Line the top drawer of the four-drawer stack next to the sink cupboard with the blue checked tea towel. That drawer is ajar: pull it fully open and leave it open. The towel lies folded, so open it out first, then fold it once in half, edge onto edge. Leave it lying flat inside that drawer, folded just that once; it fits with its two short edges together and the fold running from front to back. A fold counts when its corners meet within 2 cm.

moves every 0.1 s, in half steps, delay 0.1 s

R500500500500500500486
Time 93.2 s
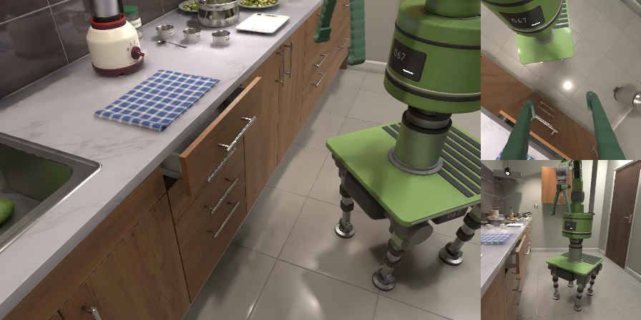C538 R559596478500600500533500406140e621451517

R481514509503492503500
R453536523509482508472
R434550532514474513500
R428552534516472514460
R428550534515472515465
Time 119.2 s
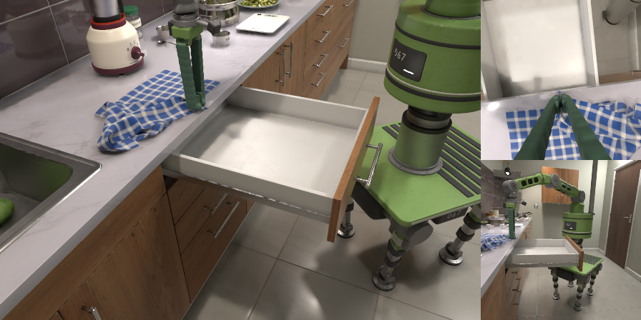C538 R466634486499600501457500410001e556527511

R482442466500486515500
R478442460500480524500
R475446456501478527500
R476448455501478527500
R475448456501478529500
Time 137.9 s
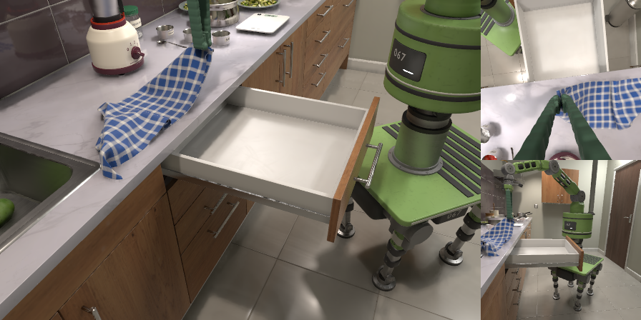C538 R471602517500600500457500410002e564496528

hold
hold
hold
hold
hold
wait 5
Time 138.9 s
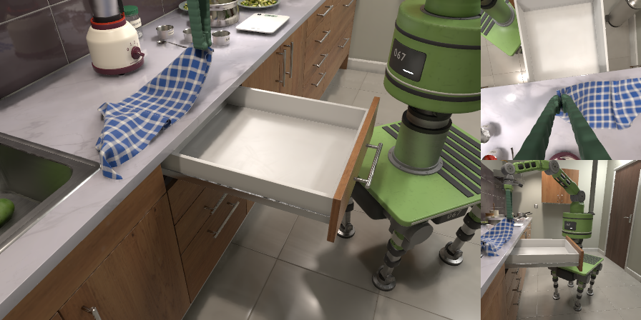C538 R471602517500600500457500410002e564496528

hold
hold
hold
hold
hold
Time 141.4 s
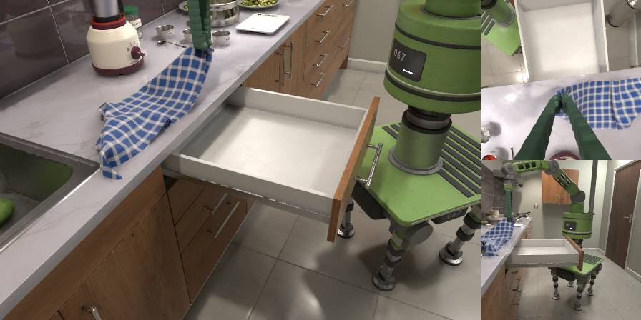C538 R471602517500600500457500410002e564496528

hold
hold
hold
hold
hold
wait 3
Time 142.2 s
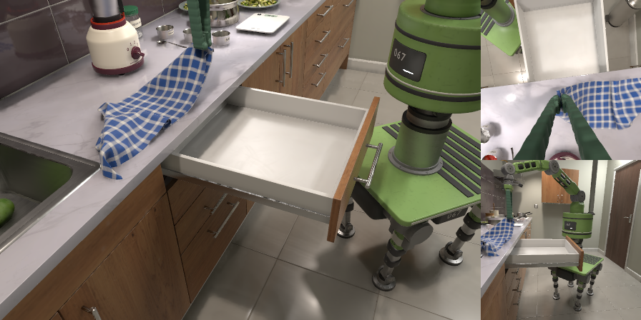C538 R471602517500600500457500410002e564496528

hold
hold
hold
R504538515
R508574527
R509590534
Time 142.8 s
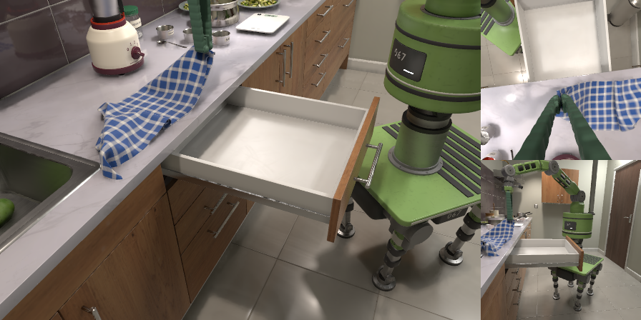C538 R472608519500600500457500410002e564497528

R508582532500500500500
R509576524
R506570516
R504558511
R501544507499500502538
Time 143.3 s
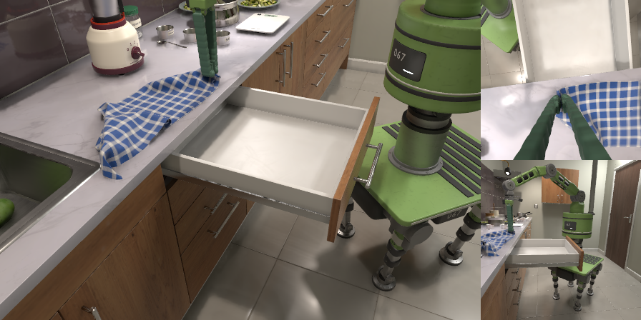C538 R474629525501600500457500410002e560504531

R501526503
hold
hold
hold
hold
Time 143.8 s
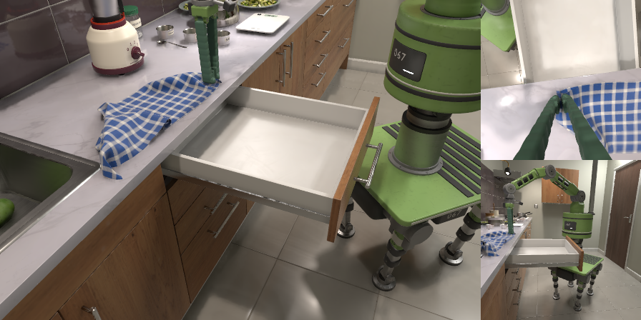C538 R474634526500600500457500410009e559506532

hold
hold
hold
hold
R498498499500500500497
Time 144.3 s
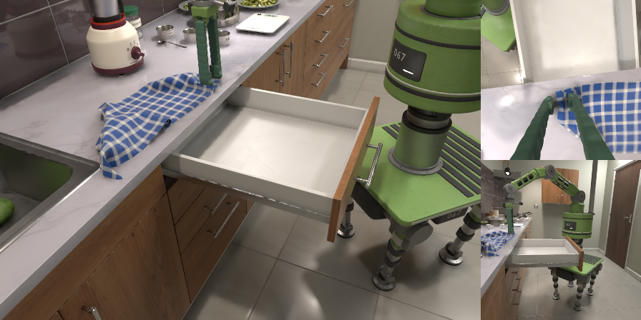C538 R474634526500600500457500410040e559506532

R494490499
R492480499500500500493
R490474498
R490476498
R492486499
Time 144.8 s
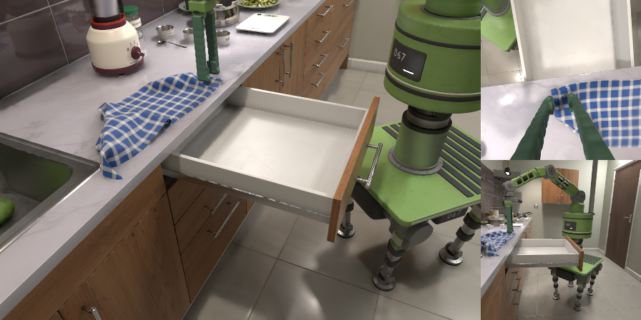C538 R472629525500600500457500410035e559506532

hold
hold
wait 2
R506512492
R511524485
R510526487
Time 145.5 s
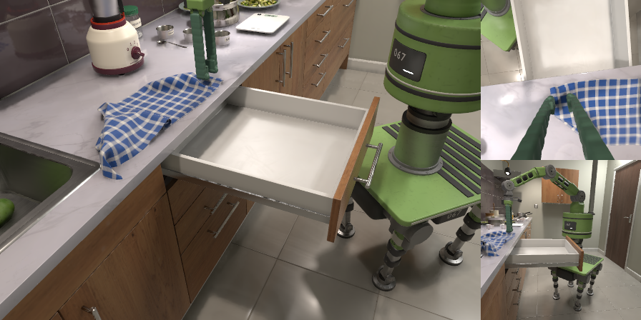C538 R472629525500600500457499410033e559506531

R502520495
R501512498
hold
hold
R500500500500500500490
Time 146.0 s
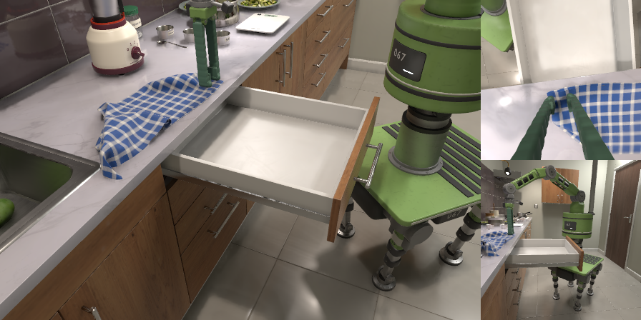C538 R473634523500600500457500410033e559507530

R500500500500500500490
R500500500500500500490
R500500500
R500500500500500500490
R500500500500500500490
R500500500500500500481
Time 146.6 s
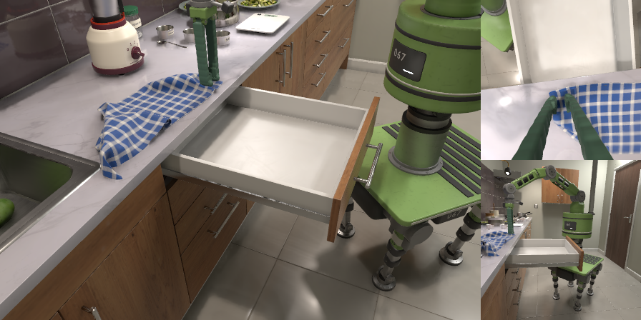C538 R473634523500600500457500410019e559507530

hold
hold
hold
hold
hold
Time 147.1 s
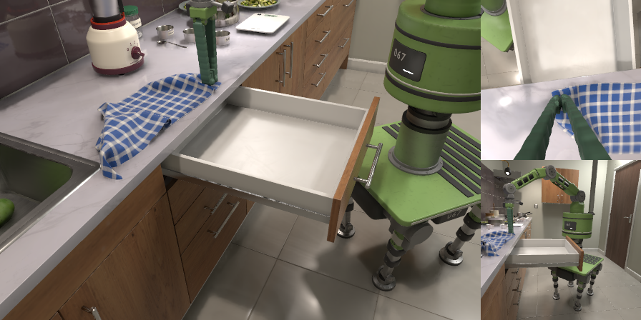C538 R473634523500600500457500410000e559507530

hold
hold
R500500500500500500530
hold
hold
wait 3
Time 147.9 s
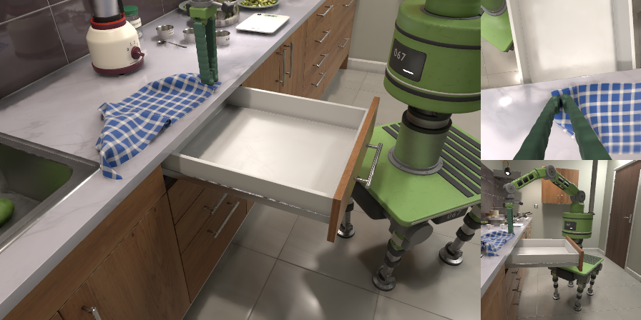C538 R473634523500600500457500410010e559507530

hold
hold
R500498500
R500494500
hold
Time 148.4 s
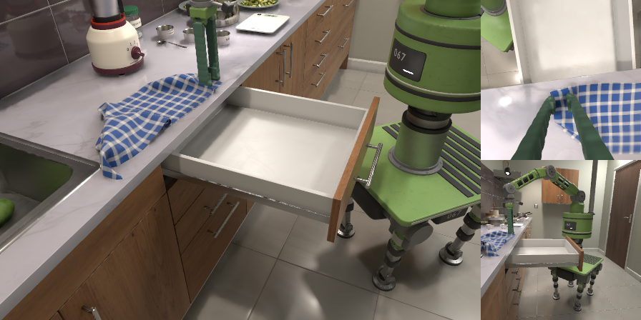C538 R473633523500600500457500410030e559507530

R498502499
R498506499
R498508499
R497506501
R497504501500500500490
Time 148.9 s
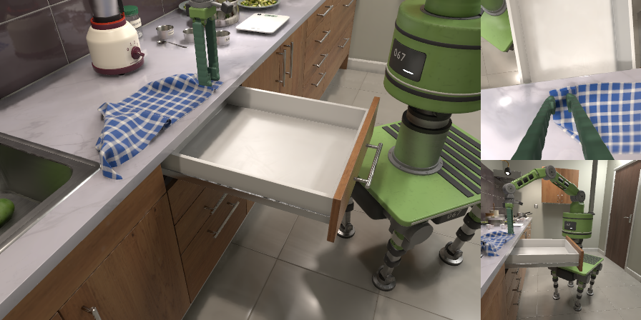C538 R473634523500600500457500410030e558508530

R500502500500500500490
R500502500500500500490
hold
R500500500500500500490
R500500500500500500490
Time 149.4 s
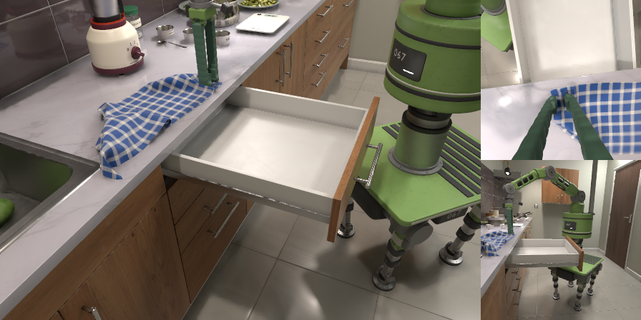C538 R472634523500600500457500410020e558508530

R500502500500500500490
R500502500500500500491
R500500500500500500494
R501500498500500500495
hold
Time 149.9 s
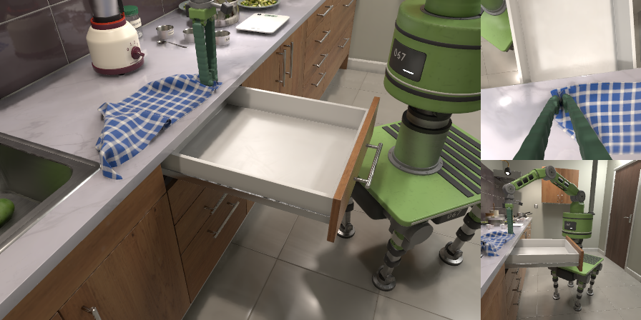C538 R472634523500600500457500410005e558508530

R500502500
hold
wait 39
R500472496
R500442491
R498416484
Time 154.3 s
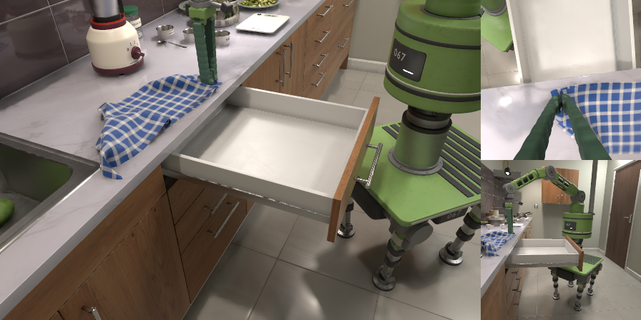C538 R472632523500600500457500410002e559507530

R499406478
R498400475
R500398476
R505400474
R513406471
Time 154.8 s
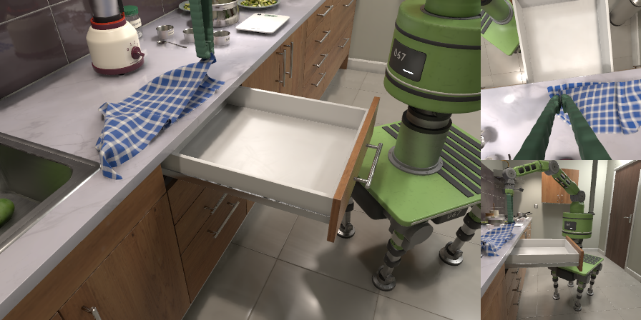C538 R472607517499600500457500410002e564496528

R538432464
R565464461
R581506465
R584538473
R582558477
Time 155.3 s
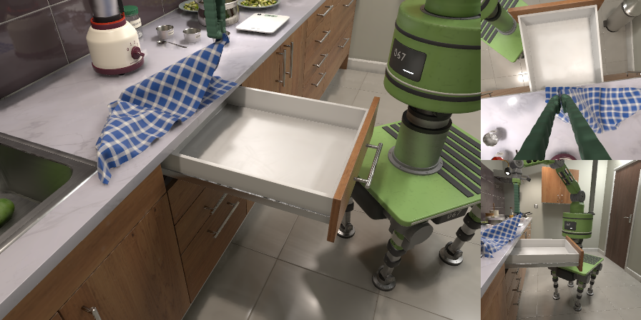C538 R485593508499600500457500410002e576481524

R581562479
R581562479
R581562481
R581562481
R581562481
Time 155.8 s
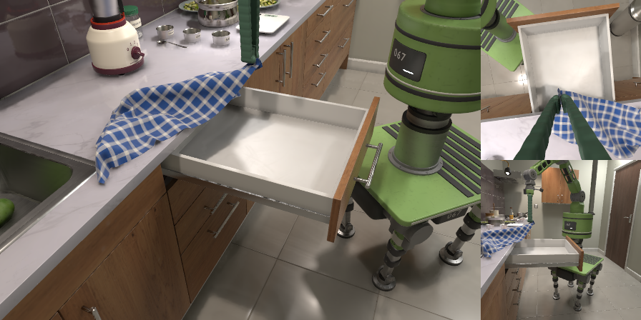C538 R507610502499600500457500410002e585472521

R581562479
R581564479
R581562481
R581562481
R581562481
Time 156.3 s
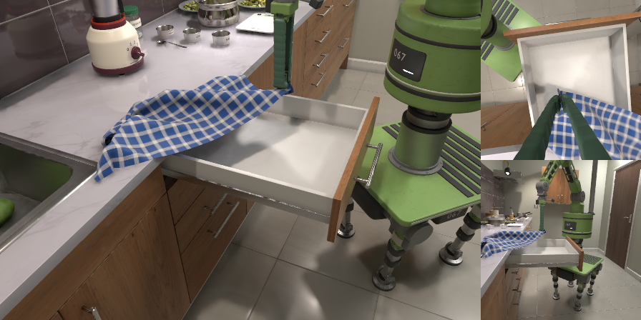C538 R529627497499600500457500410002e588470516

R581562481
R580562483
R580562483
R577560488
R573558493
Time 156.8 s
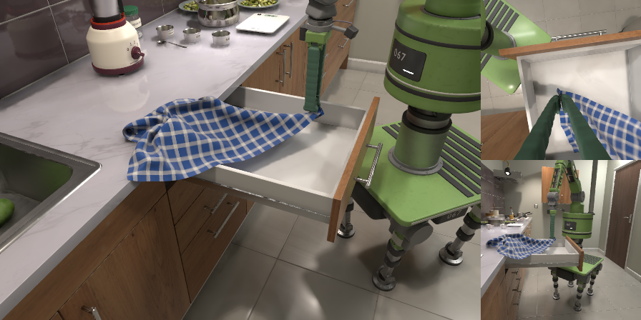C538 R551644492499600500457500410002e588474508

R571556498
R569556502
R567554506
R565552507
R549548504
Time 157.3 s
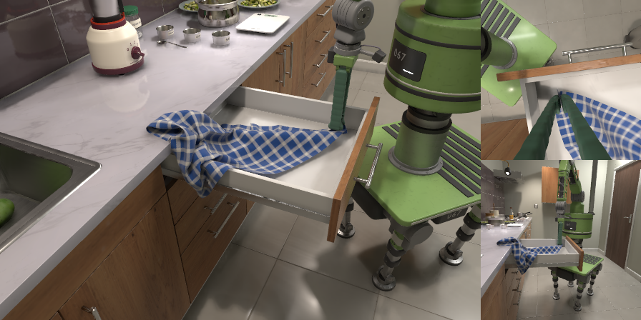C538 R570660492500600500457500410002e584482499

R529540498500500500540
R514522497501500498540
R504506500501500498540
R502500501500500500540
R500500500500500500540
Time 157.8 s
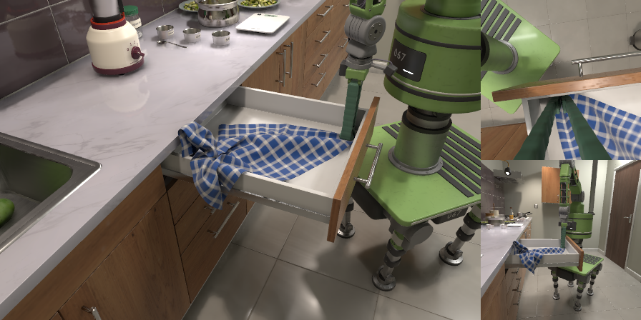C538 R578668492500600500457501410004e581489493

R500500500500500500535
hold
hold
hold
hold
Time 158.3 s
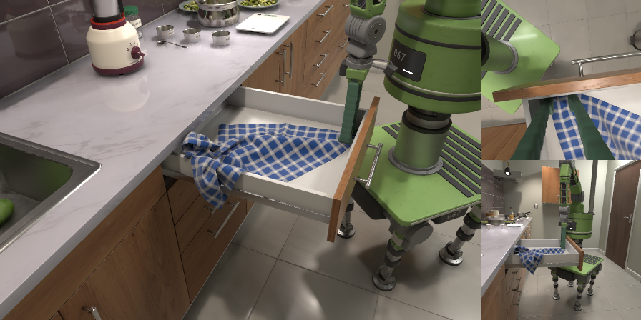C538 R578668492500600500457500410044e581489493

R498494499
R495466498
R489438495
R473426486
R454428475
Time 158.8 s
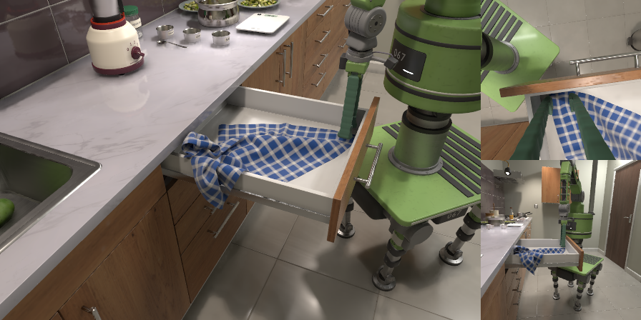C538 R577661491500600500457500410045e585482496

R438434466
R429440462
R424442458
R423444457
R424444458
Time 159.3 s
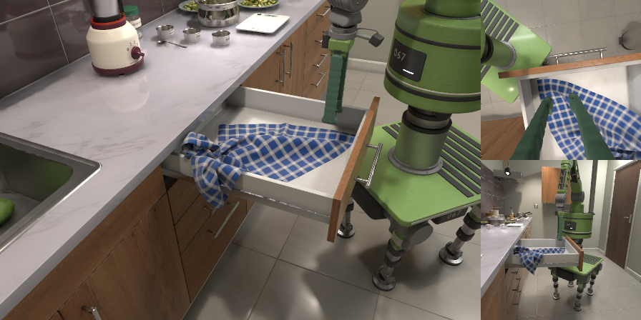C538 R560643482500600500457500410045e593472502

R424442458
R423442457
R426446459
R443464466
R458482475
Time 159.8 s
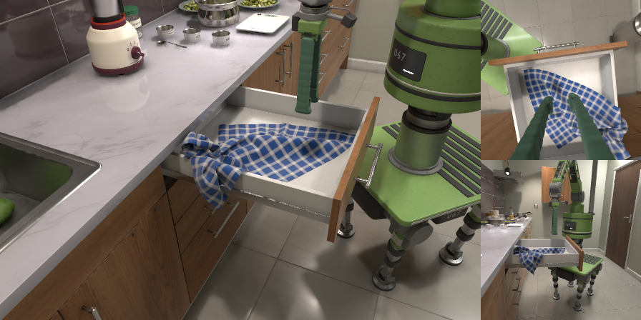C538 R540627471501600501457501410045e593471502

R477494488
R493500497
hold
hold
R488530482500516500500
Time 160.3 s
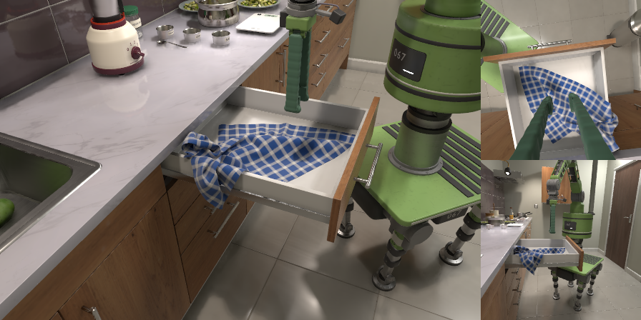C538 R534625467500600501457501410045e592473501

R478562464500532500497
R474578456500536500500
R475574456497536503500
R477570457497536503500
R477572457498538504500
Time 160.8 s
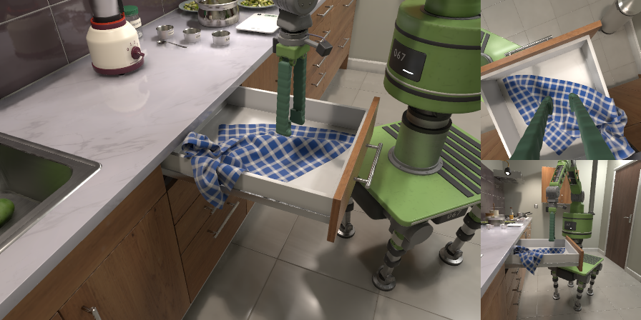C538 R529640459501600501436501423045e583486493

R475576456499536502500
R477576462499532502500
R485576474497522503500
R493572486497512503500
R495556496498506504497
